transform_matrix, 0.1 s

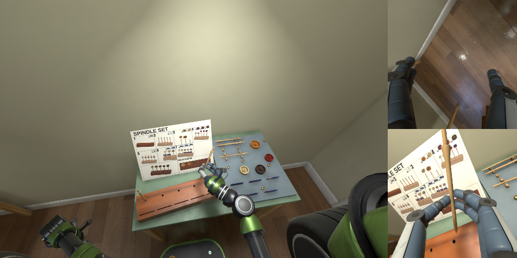R 447 -123 989, 93 11 -36, -4 -92 -39, 3, tips 0 -10 145, 12 9 146, -12 10 146. L 322 558 681, 30 29 -91, -71 -57 -42, 126, tips 0 75 145, 12 -74 147, -12 -74 147. Base. Head -9 49. Camera 108 -11 1657, 65 -10 -75, -15 -99 0
right matrix: 0.372 -0.045 0.927 0.447 -0.375 -0.921 0.106 -0.123 0.849 -0.387 -0.360 0.989; gripper: 0.003; thumb: 0.000 -0.010 0.145; index: 0.012 0.009 0.146; middle: -0.012 0.010 0.146
left matrix: 0.640 -0.707 0.300 0.322 -0.767 -0.572 0.290 0.558 -0.034 -0.416 -0.909 0.681; gripper: 0.126; thumb: 0.000 0.075 0.145; index: 0.012 -0.074 0.147; middle: -0.012 -0.074 0.147
base: 0.000 0.000 0.000
head: -0.152 0.850

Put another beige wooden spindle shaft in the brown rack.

right matrix: 0.323 0.087 0.942 0.433 -0.286 -0.940 0.185 -0.076 0.902 -0.329 -0.278 0.987; gripper: 0.000; thumb: 0.000 -0.001 0.141; index: 0.012 0.001 0.143; middle: -0.012 0.001 0.142
left matrix: 0.640 -0.707 0.299 0.322 -0.767 -0.571 0.291 0.558 -0.035 -0.416 -0.909 0.681
